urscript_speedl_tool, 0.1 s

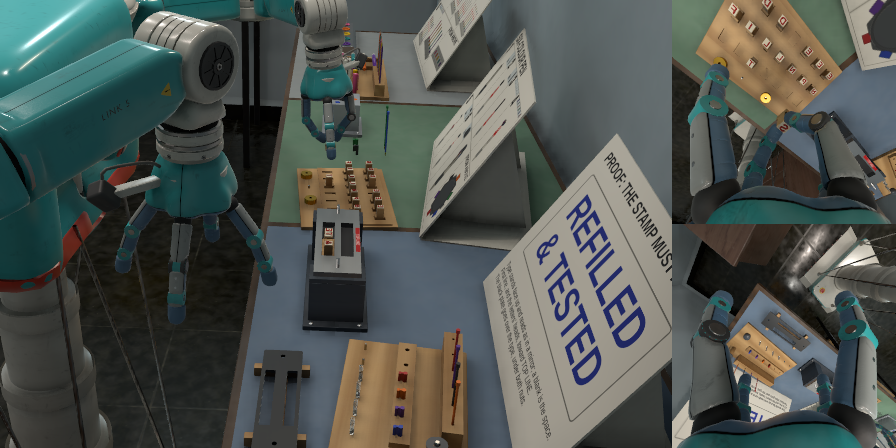R -119 427 659, 0 100 0, 9 0 100, 126, tips 0 -73 123, 72 0 123, 0 72 123, -72 0 123. L 14 532 1255, 11 99 1, 99 -11 4, 7, tips 0 10 123, 76 0 122, 0 -11 123, -76 0 121. Base. Camera 678, 2 49 87, 100 -5 0

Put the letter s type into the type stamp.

speedl(in_tool([0.000, 0.000, 0.000, 0.00, 0.00, 0.00]), a=5) # right
rq_move(0) # right
set_thumb([0.000, 0.000, 0.000]) # right
set_index([0.000, 0.000, 0.000]) # right
set_middle([0.000, 0.000, 0.000]) # right
set_ring([0.000, 0.000, 0.000]) # right
speedl(in_tool([-0.233, -0.001, -0.001, -0.17, -0.13, 0.05]), a=5) # left
rq_move(255) # left
set_thumb([0.000, 0.000, 0.000]) # left
set_index([0.000, 0.000, 0.000]) # left
set_middle([0.000, 0.000, 0.000]) # left
set_ring([0.000, 0.000, 0.000]) # left
set_base([0.000, 0.000, 0.00])
